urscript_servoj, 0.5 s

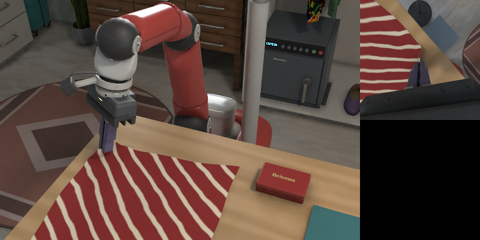R joints -7 9 -3 64 -8 95 32, 524 5 915, 23 -12 -97, -50 -87 0, 3. Torso joints 188. Camera 1106 435 1520, -72 -33 -61, -39 92 -3
servoj([-0.1137, 0.1526, -0.0468, 1.1142, -0.1320, 1.6519, 0.5634])
rq_move(248)
set_torso([0.188])

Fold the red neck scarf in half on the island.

servoj([-0.1987, 0.2889, 0.0688, 0.8503, -0.1141, 1.5975, 0.2175])
rq_move(255)
